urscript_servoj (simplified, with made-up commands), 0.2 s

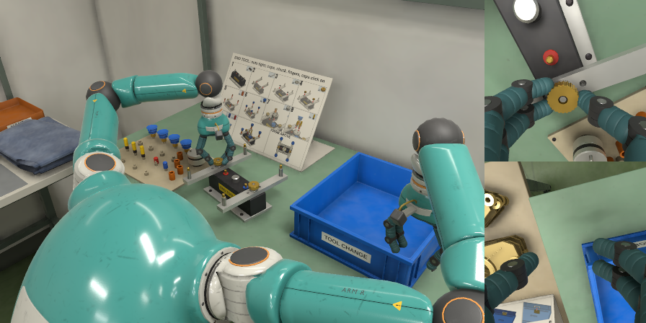R joints 108 111 -53 118 118 -106 -42, 369 -380 182, 0 0 -100, 15 99 0, 51, tips 0 -34 145, 12 34 147, -12 34 147. L joints 108 85 -63 115 -76 95 -157, 463 257 92, 2 -1 -100, -83 55 -2, 20, tips 0 19 145, 12 -19 146, -12 -18 146. Torso joints 379. Camera -286 -602 774, 60 61 -52, 69 -72 -4
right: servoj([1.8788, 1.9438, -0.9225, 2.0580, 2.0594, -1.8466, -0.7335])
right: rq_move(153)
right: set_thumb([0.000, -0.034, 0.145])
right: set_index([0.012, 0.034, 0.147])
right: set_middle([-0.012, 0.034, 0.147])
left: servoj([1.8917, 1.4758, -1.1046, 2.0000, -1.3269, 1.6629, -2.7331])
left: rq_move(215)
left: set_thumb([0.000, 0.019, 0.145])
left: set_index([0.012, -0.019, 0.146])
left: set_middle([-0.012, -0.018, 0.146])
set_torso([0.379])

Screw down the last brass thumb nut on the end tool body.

right: servoj([1.8803, 1.9446, -0.9213, 2.0580, 2.0606, -1.8480, -0.7332])
right: set_middle([-0.012, 0.034, 0.146])
left: servoj([1.8935, 1.4703, -1.1024, 1.9959, -1.3264, 1.6735, -2.7808])
left: rq_move(244)
left: set_thumb([0.000, 0.003, 0.139])
left: set_index([0.012, -0.007, 0.142])
left: set_middle([-0.012, -0.005, 0.141])
